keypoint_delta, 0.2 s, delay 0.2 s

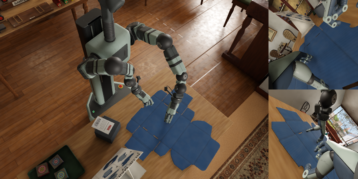R 91 1189 662, 11 99 -7, 81 -13 -57, 28, tips 13 12 90, 13 67 92, 5 37 63, -8 34 56. L 233 1217 597, 0 100 0, 42 0 91, 81, tips 13 10 103, 18 -89 104, 3 -89 105, -11 -90 102. Base. Camera 2017, 1 84 54, 100 -1 0

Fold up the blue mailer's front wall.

R500500500497501502504500497t500500500i500500500m500500500r500500500 L500508501499501496499497496 B500500500
